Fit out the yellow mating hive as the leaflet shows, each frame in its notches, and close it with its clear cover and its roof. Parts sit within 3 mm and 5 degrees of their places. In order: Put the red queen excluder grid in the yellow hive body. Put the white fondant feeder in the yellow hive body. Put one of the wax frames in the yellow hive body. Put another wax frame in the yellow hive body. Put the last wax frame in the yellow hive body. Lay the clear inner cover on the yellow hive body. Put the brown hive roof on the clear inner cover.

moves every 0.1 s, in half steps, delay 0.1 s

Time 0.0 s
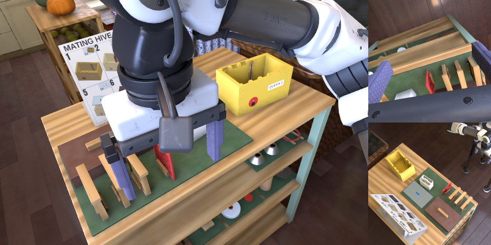C540 R491567305500600500410500456110e562552339

hold
B502498500
B507494500
B515488500
B523481500
B529475500
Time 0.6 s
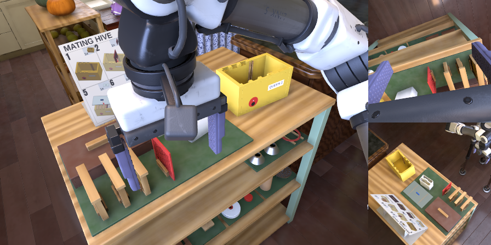C540 R492567312500600500410500456110e564552346

B535470500
B540466500
B544463500
B547460500
B549459500
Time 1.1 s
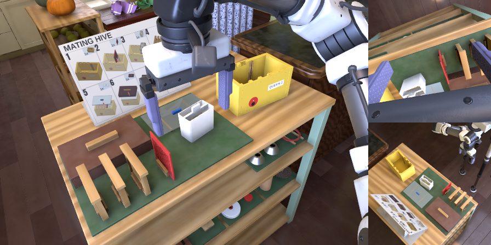C540 R499567340500600500410500456110e571552374

B549458500
B549459500
B547460500
B545462500
B541465500
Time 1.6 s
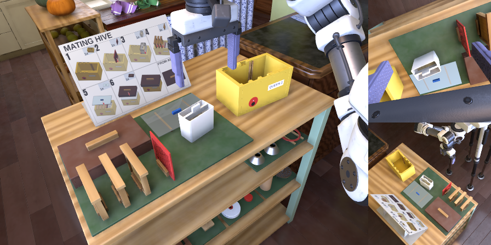C540 R507568372500600500410500456110e579552407

B536470500
B530475500
B523480500
B516486500
B509492500
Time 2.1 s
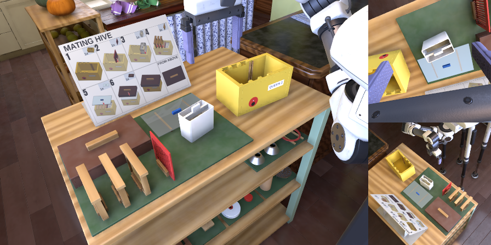C540 R512568392500600500410500456110e583552426

hold
hold
hold
hold
hold
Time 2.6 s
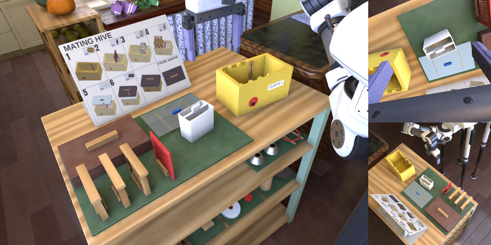C540 R512567392500600500410500456110e584552426

R480516491500498500460
R458532477500498500460
R439548470500496500460
R430556464500494500500
R423564462500494500460
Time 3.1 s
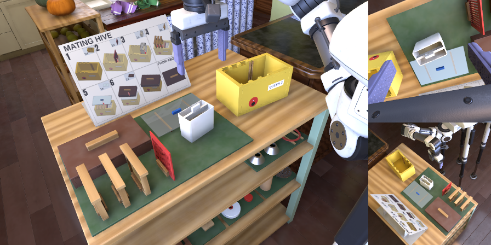C540 R501577386500600500412500453086e573553426

R423566462498492501460
R426570463500492503460
R428572466500492503463
R432578465500492500500
R438582468500494500500
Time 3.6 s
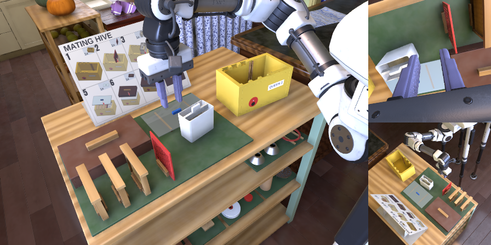C540 R481596377501600500415501447020e554559424

R450584474500496503500
R464580481500496503500
R480564491
R492544496e495514504
R499522498
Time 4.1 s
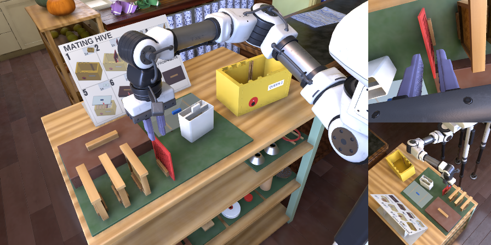C540 R473614373500600500417500444020e546567424

hold
R500500500
hold
R501504502
R501522504
R502538506
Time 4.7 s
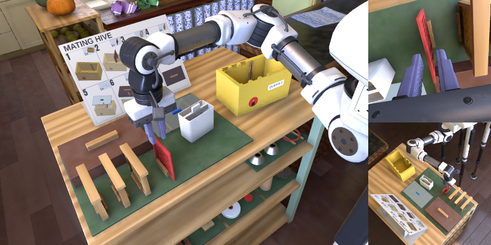C540 R473617373500600500417500444020e546568425

R502540506
R502530506
R503518503
hold
R500500500
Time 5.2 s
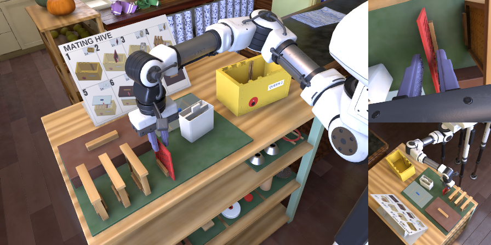C540 R473624374500600500417500445020e547571426

R500498500500500500480
hold
hold
hold
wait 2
R500496500
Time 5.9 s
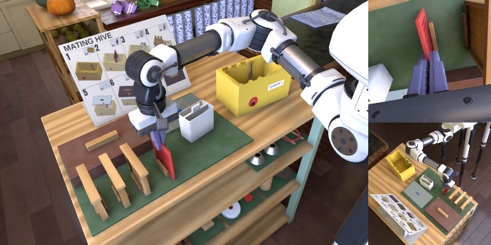C540 R473623374500600500417500445003e547571426

R500476500
R500454500
R500442500
R500444500
R500466500
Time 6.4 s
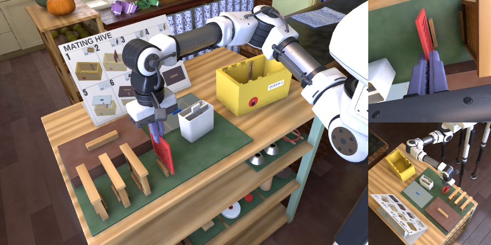C540 R473614374500600500417500445003e548566425

R500488500
hold
R500500500
R500496500
R503474503
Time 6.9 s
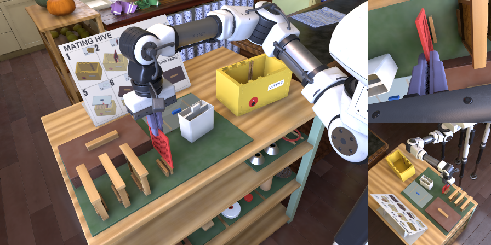C540 R473611374500600500417500444003e548565424

R508448509
R523428522500502500500
R538422536
R554434554500502500500
R566454568502502499500
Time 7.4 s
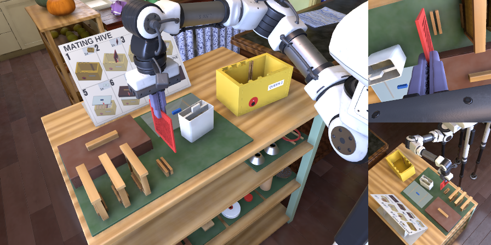C540 R479595380499600500416499445003e557559425

R574474574503504500500
R575486576
R575494576502504499500
R575498576502504499500
R575500576503504500500
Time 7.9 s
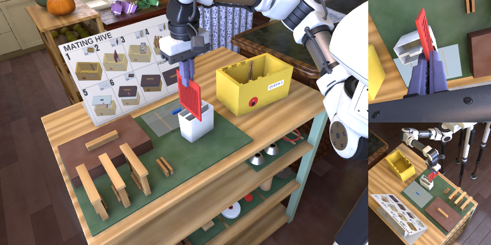C540 R499590400499600501415500448003e580563432

R575498576e600502499
R575496576503504500500e604490488
R576496577e595494484
R575496579503504500500e593494478
R575498579e586498476
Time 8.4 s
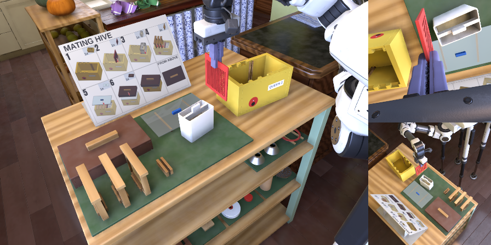C540 R519589420498600503413500450003e606563429

R575496576503504500500e576504476
R575496576e574494468
R576496577503504500500e567496468
R576496577e556510477
R575498576501504502500e551504474
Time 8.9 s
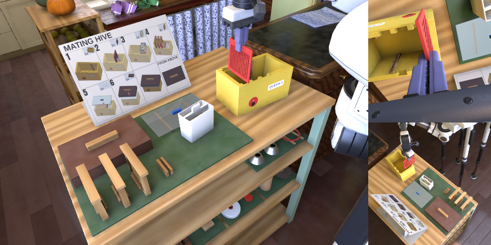C540 R539588441497600505411500453003e625564422

R575500576e546492468
R572502573502502499500e537498475
R563506565502502499500e527508486
R541516544e519516495
R521522522
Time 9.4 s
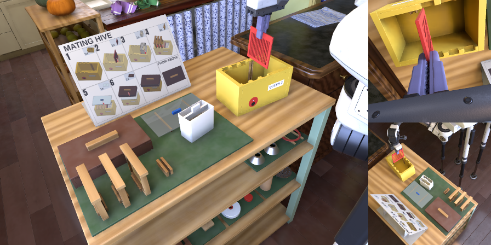C540 R558589459497600505410500455003e634565417

R508516509
hold
hold
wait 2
R499500498
hold
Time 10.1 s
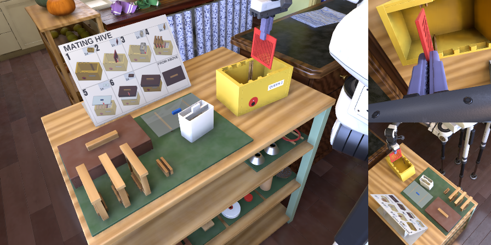C540 R559592461497600506410500455003e635566417

R499500498
hold
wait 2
R500504497501500502500
R500510497
R500512497
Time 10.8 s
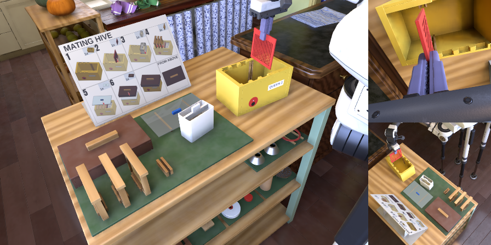C540 R559592460497600506410500456003e636567417

R502510499
R502508496
R503508495
R502508496
R500510500499500498500
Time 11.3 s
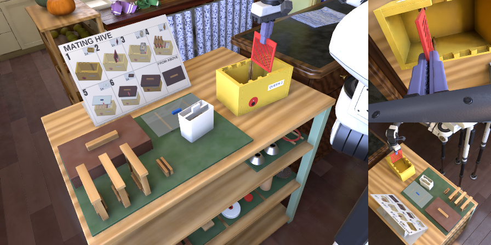C540 R560595459496600506410500455003e637568416

R498514504495500497500
R495520507491500495500
R495530507492500496500
R497540505495500497500
R500550503496500498500e506498495
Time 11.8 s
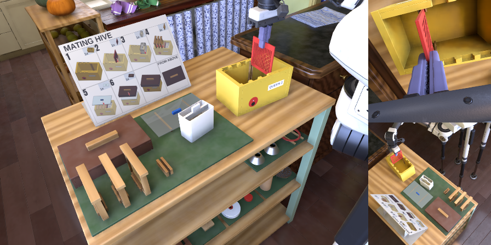C540 R559601461500600501410500456003e635571419

R500558500e511492488
R502562499e513510494
R500560500e511524501
R499552498
R499542498
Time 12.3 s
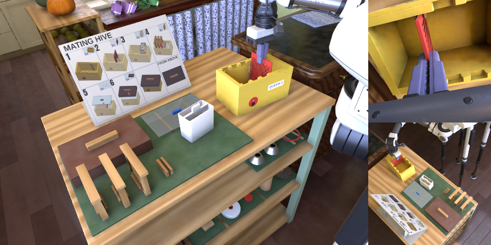C540 R559616461500600500410500456003e637573418

R500530500
R500520500
R500512500
R500508500
hold
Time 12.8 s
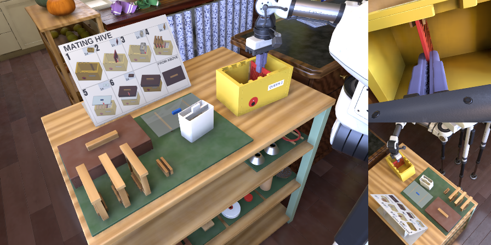C540 R559622461500600500410500456003e638576418

hold
R500500500
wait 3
R500500500500500500514
R500500500500500500508
hold
hold
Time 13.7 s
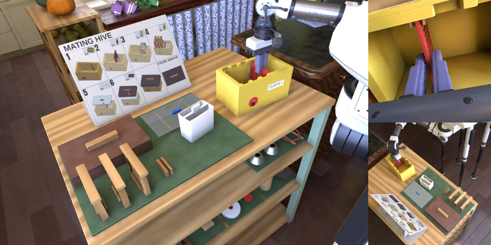C540 R559622461500600500410500456017e638576418

R500492500
R498474501
R491456495500502500513
R474450477500510500500
R456456461500520500500
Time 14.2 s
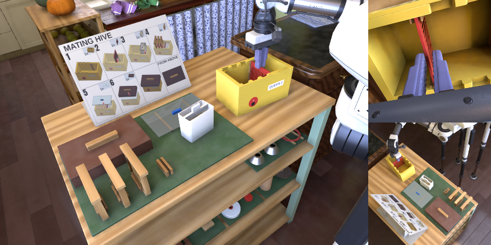C540 R557615459500600500409500458011e636572418

R442468452500528500500
R437482448500534500500
R437490448500538500500
R444496453500538500500
R448498455498538501500e466486512
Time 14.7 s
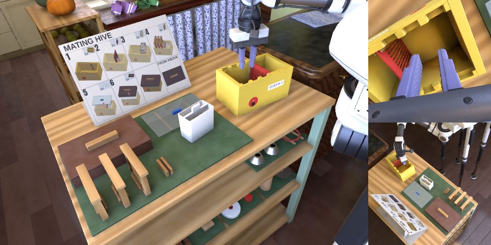C540 R541610446501600501401501488024e627563421

R449498456498538501500e467502519
R451500460498538501500e464496516
R453502461500538500500e465492513
R453500461500538500500e461504519
R451500460501538502500e460502517
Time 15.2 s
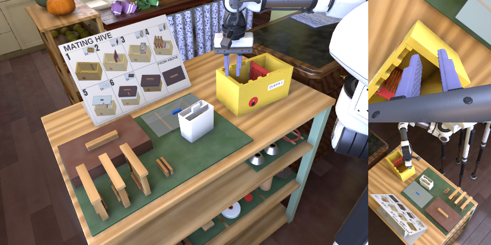C540 R528609435500600500403500523024e617562425

R451502460500538500500e458504519
R452504457500538500500e452510521
R450504458498538501500e451504516
R447504458498538501500e447508517
R444504453500538500500e440506515
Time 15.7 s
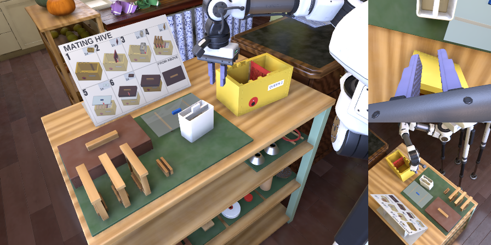C540 R514610424500600500417500556024e604563430

R438506450500536500500e435494509
R436508447500534500500e426506511
R442512452501528502500e430516513
R461522468501516502500
R480522485500506500500
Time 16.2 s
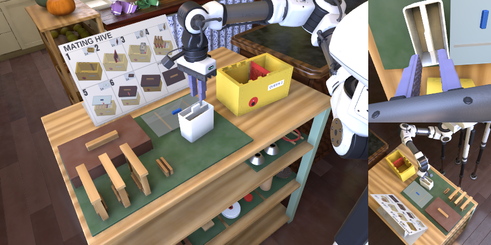C540 R499613412500600501435500576024e587565433

R493514495498502501500
hold
hold
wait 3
R501500502
hold
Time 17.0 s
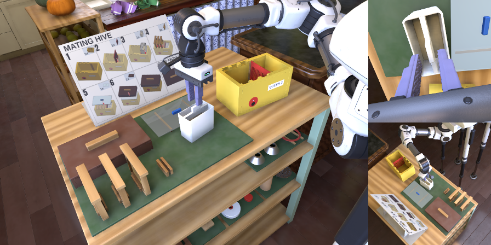C540 R499615411500600500435500576024e586566433

hold
hold
R500518500
R500534500
R498536501
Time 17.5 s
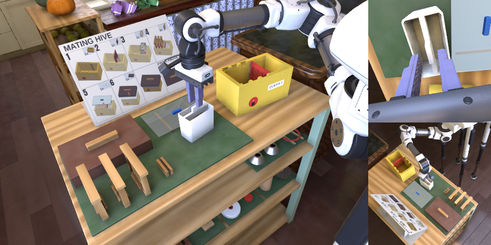C540 R499619411500600500435500576024e586567434

R497526500
R499514498
hold
hold
R500500500500500500476
hold
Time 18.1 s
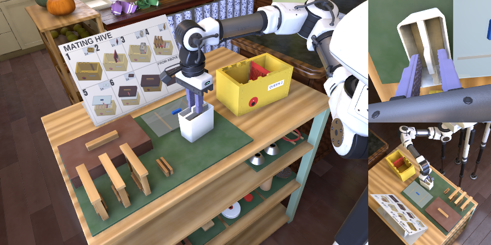C540 R498622411500600500435500576024e586569434

hold
hold
hold
hold
R500496500
R501476502
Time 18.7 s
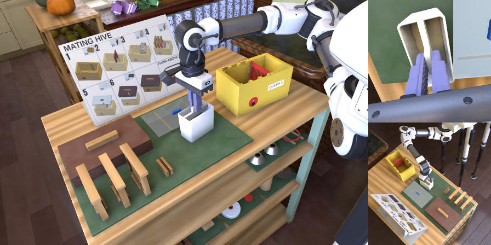C540 R498622411500600500435500576007e586569434

R501452502
R501440502
R500442500
R500462500
hold
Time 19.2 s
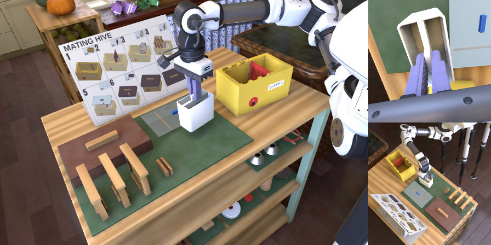C540 R499610411500600500435500576007e586564432

hold
hold
R503472503
R509444508500498500500
R525422518500488500500
R541418531500478500500
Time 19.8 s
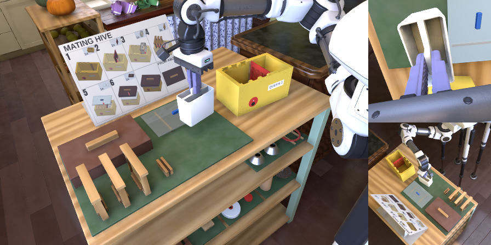C540 R500602413500600500434500575007e588560431

R555430543500470500500
R563448549500464500500
R565464551500462500500
R563476552500464500500e555508494
R560486549502464499500e558498486
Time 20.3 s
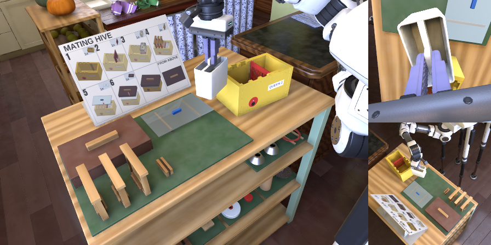C540 R515588424499600500414500552007e601562430

R561488546502462499500e554502487
R559490544500462500500e551498484
R558494546499464498500e550496482
R557498544500464500500e549492478
R557500544500462500500e547500482
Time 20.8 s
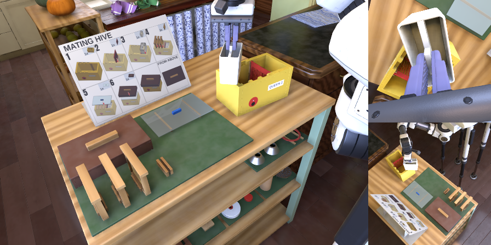C540 R531586437500600500402500520007e616562425

R558500546500462500500e544508485
R559500547502462499500e542502481
R560500549502464499500e541496477
R565500551500464500500e538490474
R569502552500462500500e538504480
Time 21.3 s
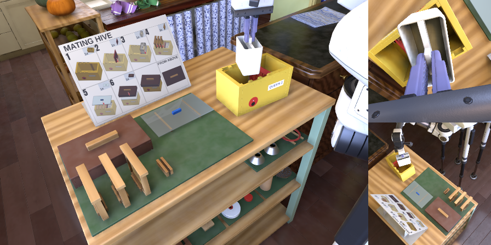C540 R547586449500600500401500486007e627562420

R572502557500464500500e535504479
R572504557500468500500e531496478
R570506554502472499500
R549514538502482499500
R526522520
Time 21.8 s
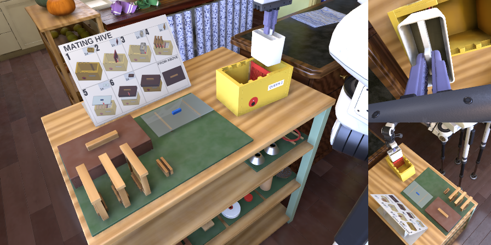C540 R566588464500600500410500457007e635564416

R508516506500498500500
hold
hold
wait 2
R499504498
R500510497
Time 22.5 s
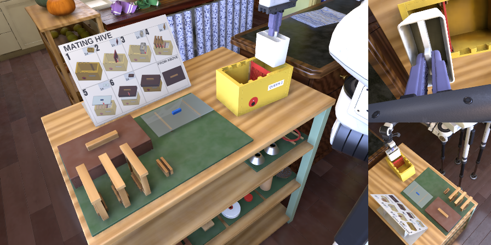C540 R568591465500600500410500456007e636566416

R502514499
R500516500
R500520500
R500524500
R500536500
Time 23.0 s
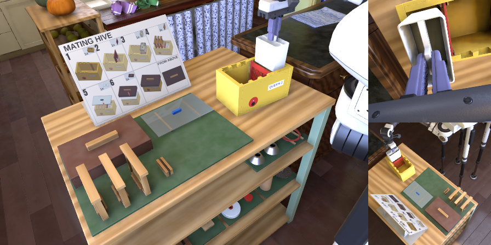C540 R568596465500600500410500456007e637569416

R500546500e512504493
R502554499e513494487
R503556497e512502490
R502556499
R500552500
